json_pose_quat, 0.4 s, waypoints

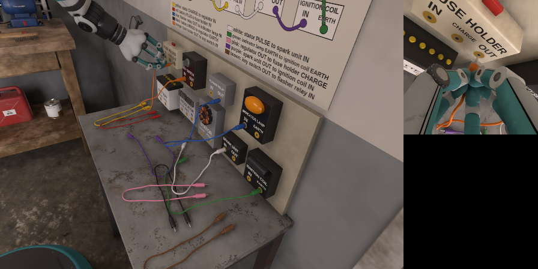R 730 -18 227, 72 -34 -61, -48 -87 -8, 6, tips 0 -11 146, 8 -3 144, 8 9 146, -4 10 145, -10 -5 146. Base. Camera 216 -711 553, 59 55 -59, 71 -70 5
{"arm": {"position": [0.730, -0.018, 0.227], "rotation": [0.073, 0.863, -0.241, 0.437], "gripper": 0.006, "thumb": [0.000, -0.011, 0.146], "index": [0.008, -0.003, 0.144], "middle": [0.008, 0.009, 0.146], "ring": [-0.004, 0.010, 0.145], "little": [-0.010, -0.005, 0.146]}, "base": [0.000, 0.000, 0.000]}

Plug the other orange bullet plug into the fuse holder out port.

{"arm": {"position": [0.732, -0.019, 0.227], "rotation": [0.075, 0.864, -0.245, 0.433], "gripper": 0.000, "thumb": [0.000, -0.004, 0.142], "index": [0.000, 0.000, 0.139], "middle": [0.000, -0.001, 0.139], "ring": [0.000, 0.000, 0.139], "little": [0.000, 0.001, 0.139]}}
